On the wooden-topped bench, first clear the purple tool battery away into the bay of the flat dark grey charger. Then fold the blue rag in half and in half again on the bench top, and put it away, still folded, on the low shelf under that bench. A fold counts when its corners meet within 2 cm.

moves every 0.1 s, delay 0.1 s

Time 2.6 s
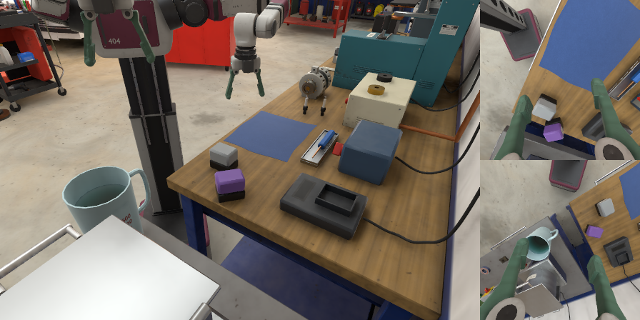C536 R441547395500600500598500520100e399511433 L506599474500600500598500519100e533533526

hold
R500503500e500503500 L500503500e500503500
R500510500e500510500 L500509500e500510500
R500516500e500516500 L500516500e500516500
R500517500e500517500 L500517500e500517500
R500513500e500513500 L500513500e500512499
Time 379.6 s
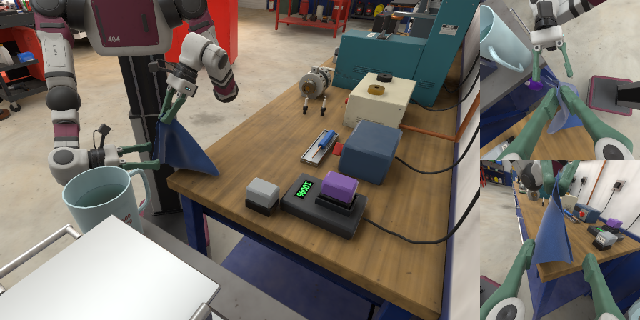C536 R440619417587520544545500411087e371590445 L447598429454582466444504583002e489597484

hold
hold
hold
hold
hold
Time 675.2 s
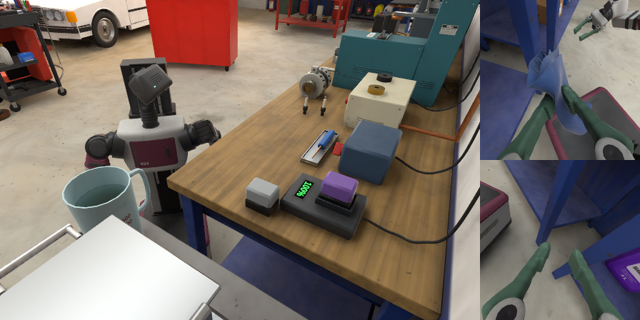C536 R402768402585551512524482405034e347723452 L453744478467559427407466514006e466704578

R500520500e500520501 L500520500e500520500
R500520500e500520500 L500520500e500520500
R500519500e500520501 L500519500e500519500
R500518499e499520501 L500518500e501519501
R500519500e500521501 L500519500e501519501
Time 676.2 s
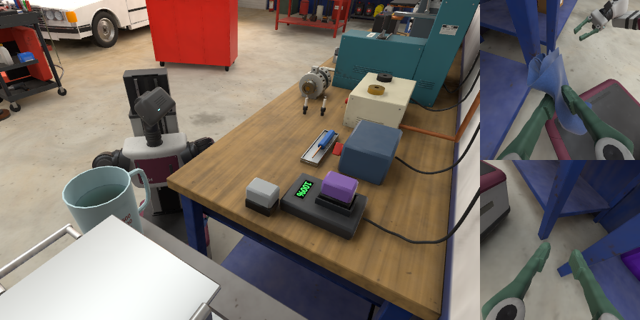C536 R402790402585551512524482405034e347745452 L453767478467560427407466514006e466726578

R500519500e500520501 L500519500e501519501
R500520500e500520500 L500520500e500520500
R500520500e500520501 L500519500e500519500
R500518500e499520501 L500517500e502518501
R500515500e498521502 L500515500e506517501
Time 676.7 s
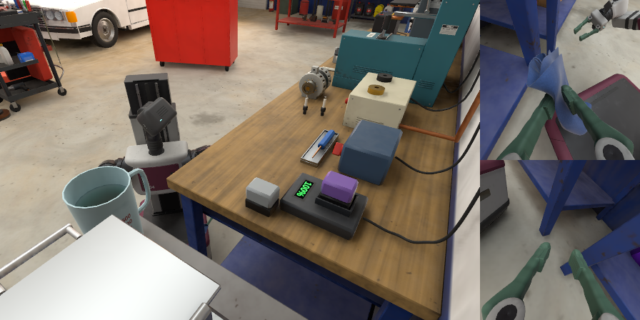C536 R402800402585551512524482405034e347754452 L453777478467559427407466514006e466735578

R500510500e498517502 L500511500e507513501
R500506500e499509501 L500506500e504507501
hold
hold
hold
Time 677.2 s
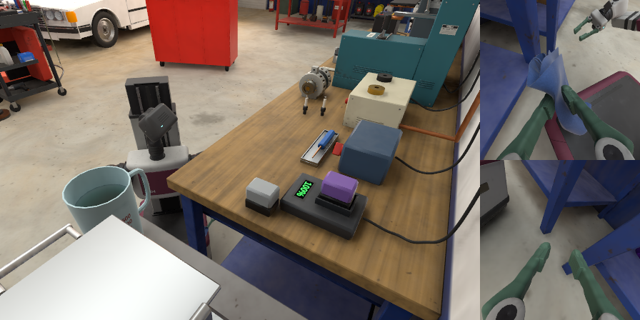C536 R402804402585551512524482405034e346761452 L453781478467560427407466514006e468741578

hold
L500500500
hold
L501500499
L506504490501504500500
L514509478504509498500
L524511470508509496500
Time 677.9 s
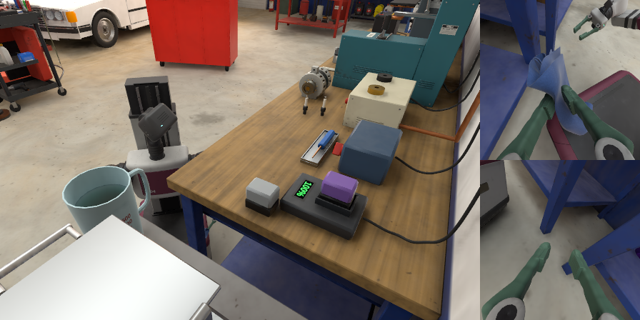C536 R402804402585551512524482405034e346761452 L456783473463562431408467520006e482746571

L533510467512506494500
L540510469515501492500
L544510473518495491500
L545508478519489491500
L544507483519485490500
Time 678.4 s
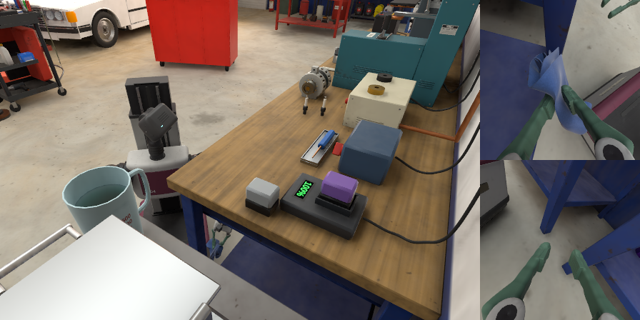C536 R402804402585551512524483405034e346761452 L478788457474584452403475508006e513747539

L541507487517483491500
L539508490516482492500
L537508493516481493500
L533508495515480494500
L526506497513482495490
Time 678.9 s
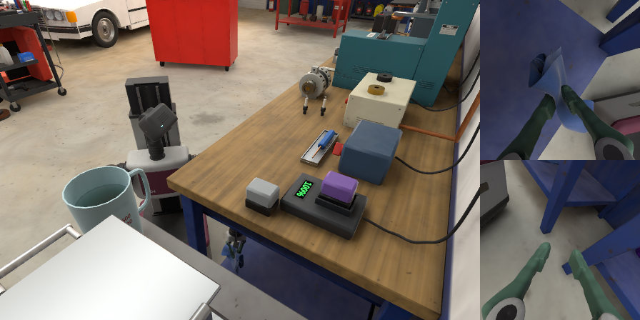C536 R402804402585551512524482405034e346761452 L500792451500597477405493469006e517749521

L520505499511486496500
L511504500506492498500
L503502501502497499500
hold
hold
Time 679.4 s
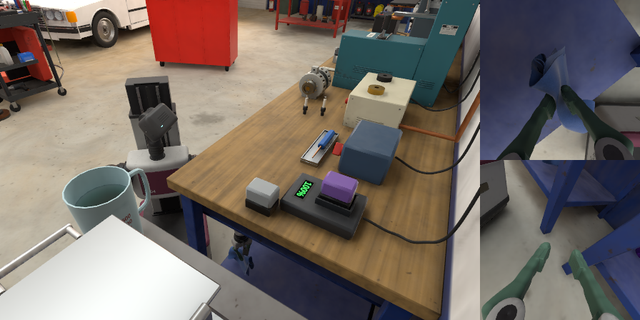C536 R402804402585551512524482405034e346761452 L506793451507599487410500456005e516750515

hold
hold
hold
hold
L501500499
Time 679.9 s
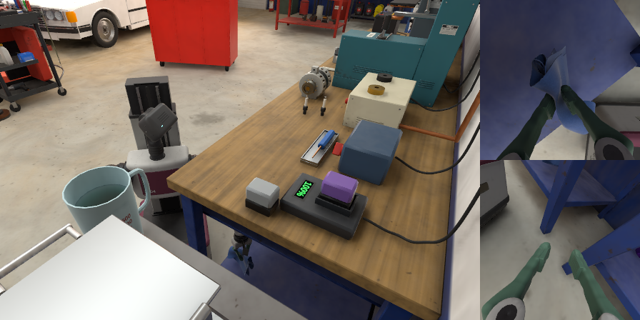C536 R402804402585551512524482405034e346761452 L506793451506599487410500456005e516750515

hold
hold
L500500500
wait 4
L502511502503500502500
L505522503507500503500
L509522505507500503500
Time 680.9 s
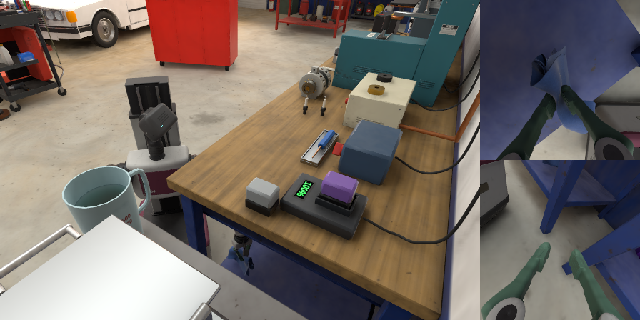C536 R402804402585551512524482405034e346761452 L507797452504599491410500456005e515752514

L511517507506499503500
L513514509504499502500
L515514508502500501500
L515514507
L512513506
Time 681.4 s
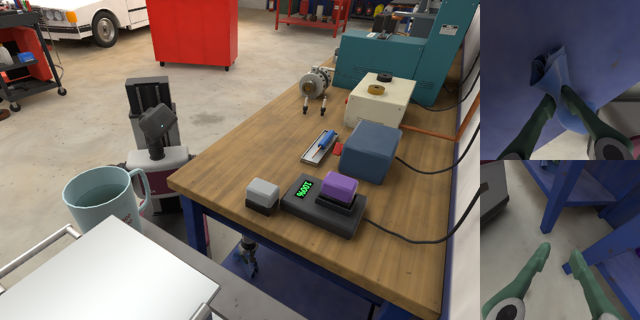C536 R402804402585551512524482405034e346761452 L514806455500600500410500456005e515752516

L508512504
L505510503
L502506502
hold
hold
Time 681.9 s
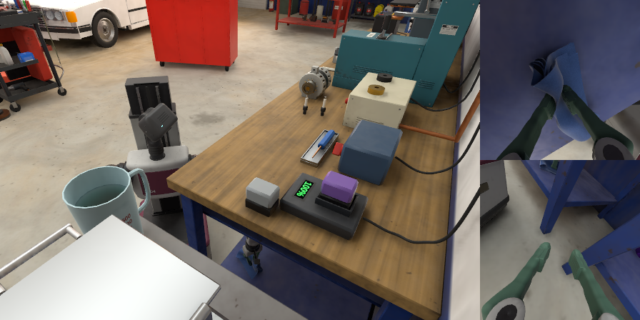C536 R402804402585551512524482405034e346761452 L517811457500600499410500456005e514752517

hold
L500501500
L500502500
L500503499
L500504500
L500504500
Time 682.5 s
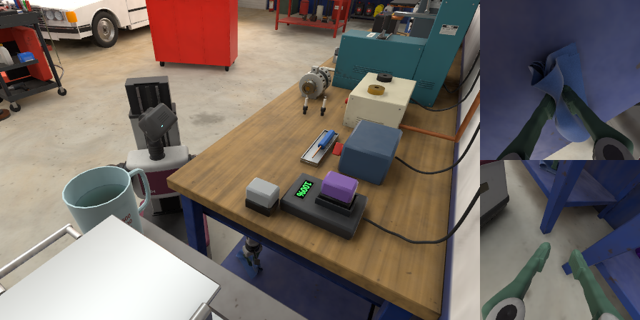C536 R402804402585551512524482405034e346761452 L517812457500600499410500456005e514752517

L500504500
L500504500
L499504500
L499504500
L500505500
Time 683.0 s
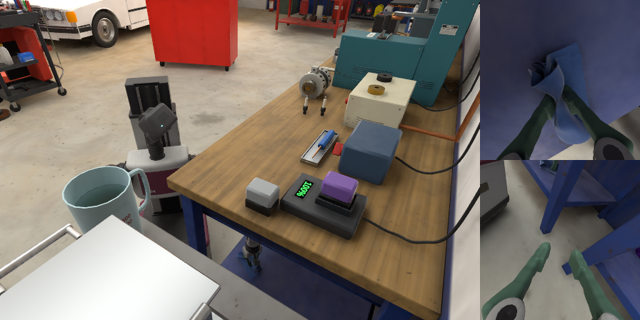C536 R402804402585551512524482405034e346761452 L517814457500600499410500456005e513753517

L500500500
hold
hold
hold
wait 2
L502502501500500500510
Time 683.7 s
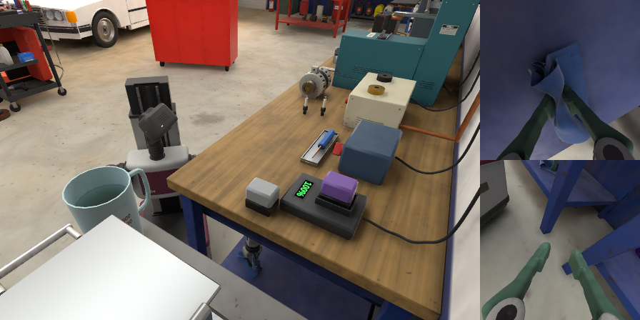C536 R402804402585551512524482405034e346761452 L517813457500600499410500456005e513753517

L504502502500500500516
L505501503
L506501503501500500527
L506501503
L506500503500500500529
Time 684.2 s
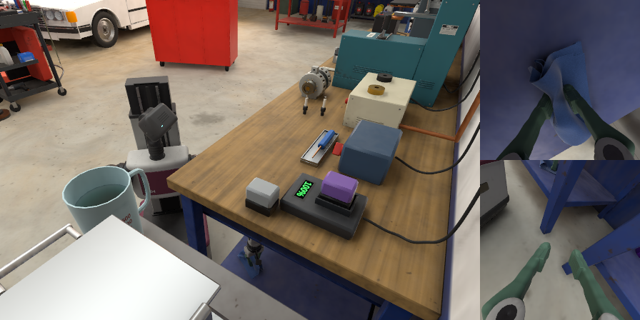C536 R402804402585551512524482405034e346761452 L519813458500600500410500456017e514752517

L505501503
L505501503500500500524
L505501503
L505502503500500499517
L506502503
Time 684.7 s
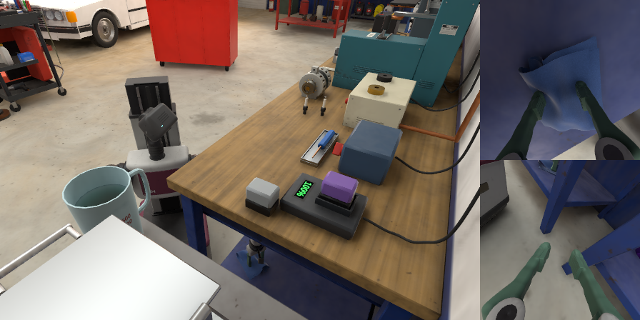C536 R402804402585551512524482405034e346761452 L522813459500600500410500456055e516750518

L506502503500500500517
L505502503
L505501503
L503501502
hold
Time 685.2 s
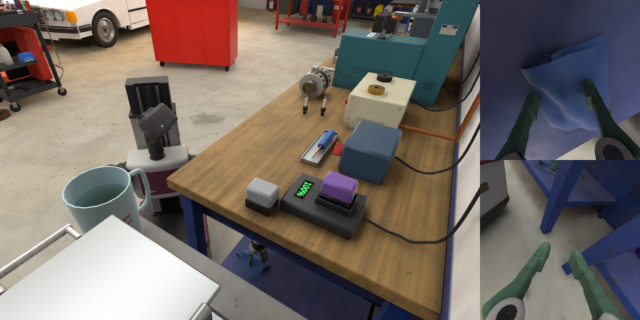C536 R402804402585551512524482405034e346761452 L524813461500600499410499456075e517749519

hold
hold
L501491500
L500483499501498499460
L498484492500492497460
L496490486499487496460
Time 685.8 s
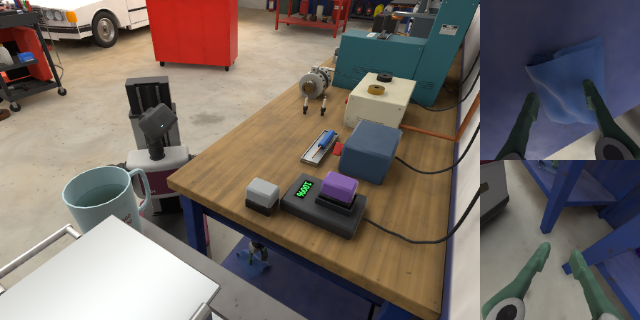C536 R402804402585551512524482405034e346761452 L524809460501600500412501453075e518747520

L494496482498482495500
L494500479498479494500
L493501479498479494460
L493501479498479494460
L493501479498479493460
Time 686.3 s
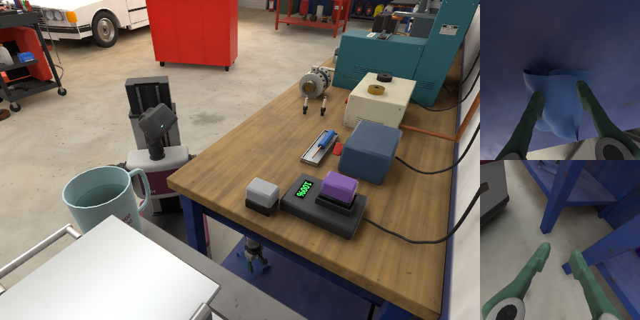C536 R402804402585551512524482405034e346761452 L521807449512599498435506424052e515752511

L494501480498479493466
L494501482498481494500
L495501485499485496500
L497500491499491498500
hold
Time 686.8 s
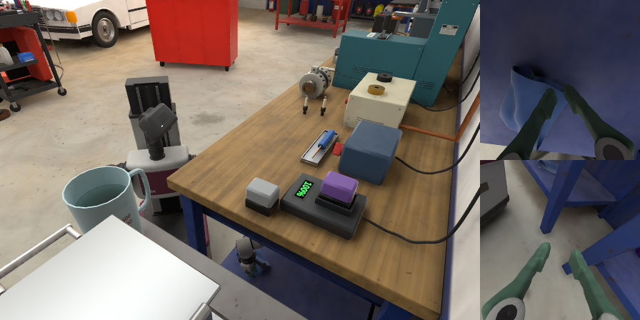C536 R402804402585551512524483405034e346761452 L518808440522598502466509406013e507757500

L500500500500500499500
L500500500
hold
L500501500
L500507500
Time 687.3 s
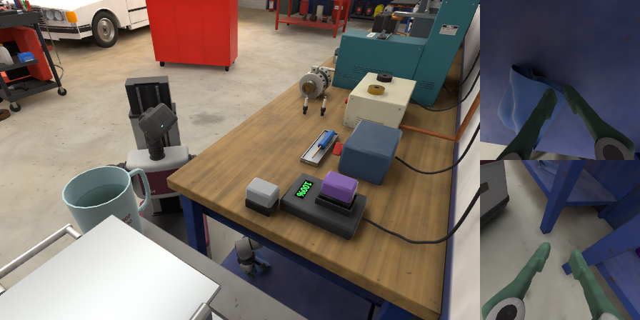C536 R402804402585551512524482405034e346761452 L518808439523597502467509406013e506758499

L499513501
L499512500
L500508500
L500503500
hold
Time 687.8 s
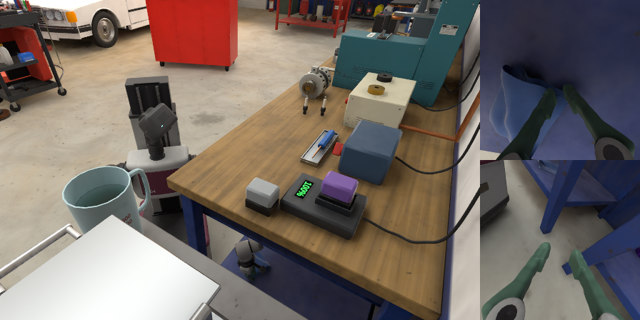C536 R402804402585551512524482405034e346761452 L518813439523597502467509406013e504759499

hold
hold
hold
L500501500
hold
hold
L500501500
L500502500
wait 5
L500503500
hold
hold
L500503499500500500494
L499503498
L499503498
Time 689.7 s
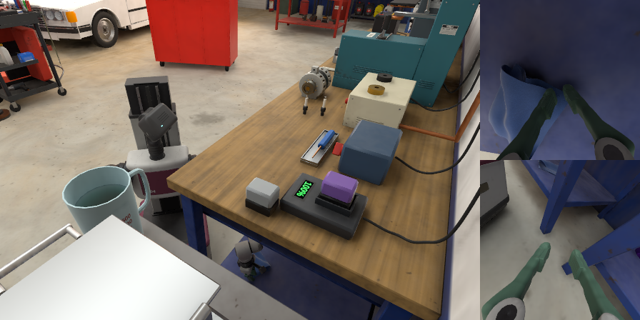C536 R402804402585551512524482405034e346761452 L517813439523597502467509406013e504759498

L499504498
hold
hold
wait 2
L500500500
L500496500
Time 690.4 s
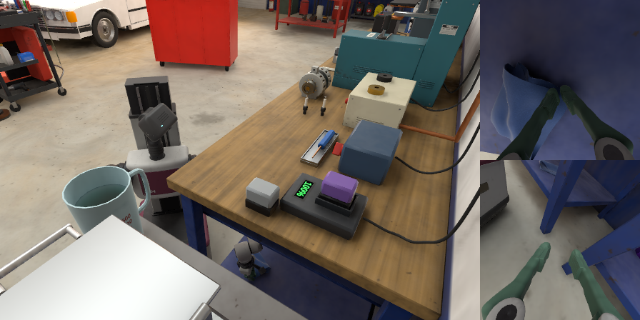C536 R402804402585551512524482405034e346761452 L517814439523597502467510406004e504759498

L500492499
L500488499500500500540
L500487500500500500540
L500489500500500500540
L500493500500500500540
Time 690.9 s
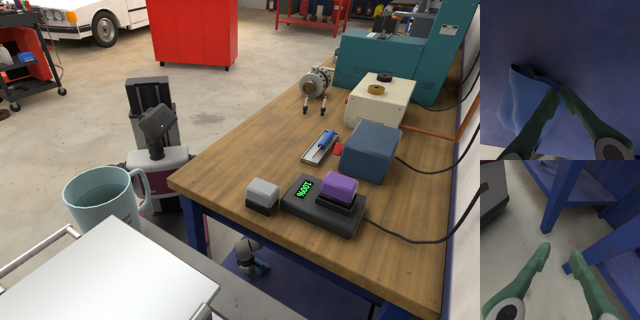C536 R402804402585551512524482405034e346761452 L517809438523597502467509406004e505758498

L500496500500500500540
L500499500500500500540
L500500500500500500535
hold
hold
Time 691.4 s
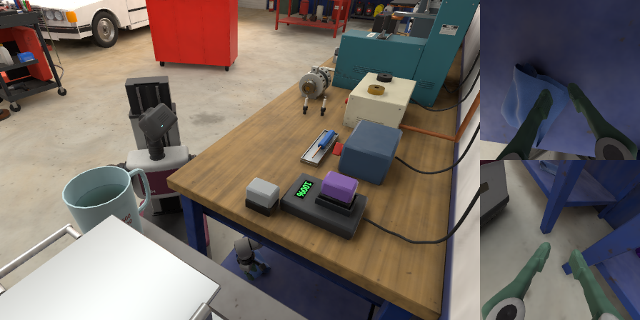C536 R402804402585551512524482405034e346761452 L517807438523597501467509406033e506757498

hold
hold
L501501503502510503464
L502502507503519505500
L502503508503522506500
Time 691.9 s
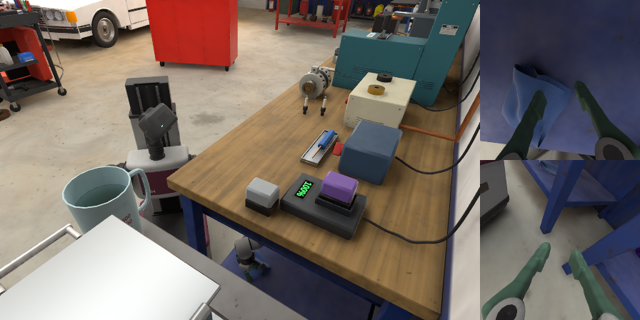C536 R402804402585551512524482405034e346761452 L517807439521598501461510409050e507757498

L501503508503524506500
L502503509504524506500
L502503508504523506500
L502502508503523506500
L502503508503522506500
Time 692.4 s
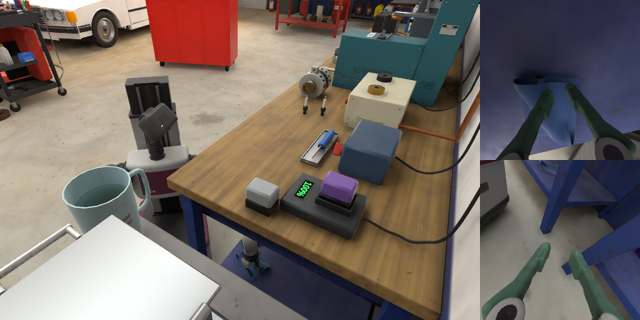C536 R402804402585551512524482405034e346761452 L518809443510599501424509436018e511755503

L502508506502515504500
L501512503501507502500
L500511501
L500507500
L500503500
